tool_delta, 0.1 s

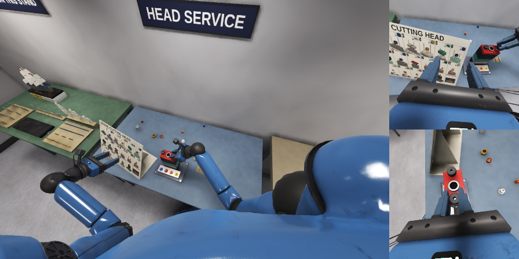R -134 741 354, -67 71 22, 30 0 95, 22. L -441 643 292, 39 57 72, 88 0 -48, 64. Base. Camera 1745, 0 80 60, 100 0 0

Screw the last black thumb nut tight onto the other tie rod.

R498500502500500500511 L500500500 B500500500
